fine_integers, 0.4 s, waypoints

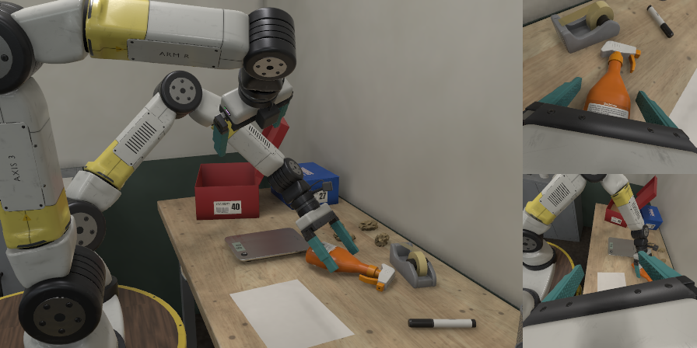R 422 -78 1316, 11 78 -62, 93 15 35, 110. L 724 101 935, 39 -54 -74, -81 -59 0, 110. Camera 159 -941 1492, 31 91 -27, 95 -32 -2
42213,-7810,131568,-14695,-20374,-10718,11000,72405,10100,93482,23743,-12047,9125,10983

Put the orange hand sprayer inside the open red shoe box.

42206,-7812,131570,-14690,-20379,-10723,11000,73021,9144,92227,23758,-12032,9167,10983
